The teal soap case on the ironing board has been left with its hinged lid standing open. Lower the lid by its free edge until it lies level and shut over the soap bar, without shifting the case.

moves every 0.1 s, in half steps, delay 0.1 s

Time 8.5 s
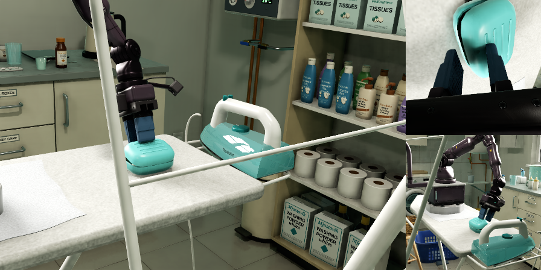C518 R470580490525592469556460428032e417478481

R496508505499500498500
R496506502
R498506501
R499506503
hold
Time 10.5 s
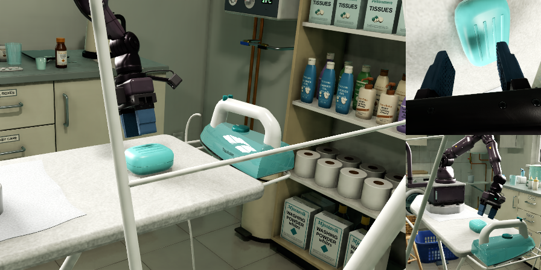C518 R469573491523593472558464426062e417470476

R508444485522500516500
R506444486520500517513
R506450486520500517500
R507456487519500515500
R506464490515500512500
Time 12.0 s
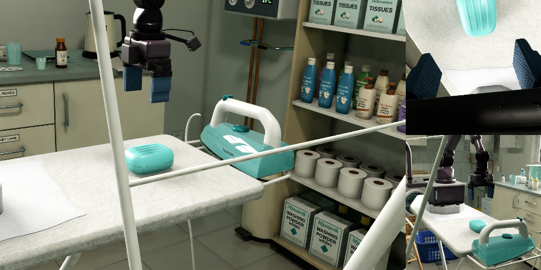C518 R472553485500600500562500421093e425455454

hold
hold
hold
hold
hold
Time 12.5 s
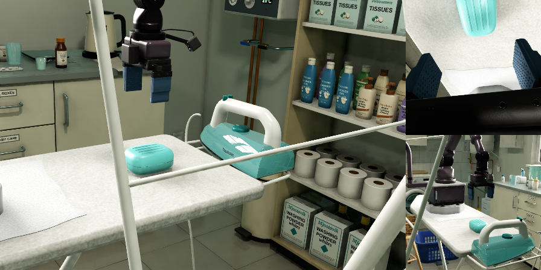C518 R472553485500600500562500421093e425455454

done
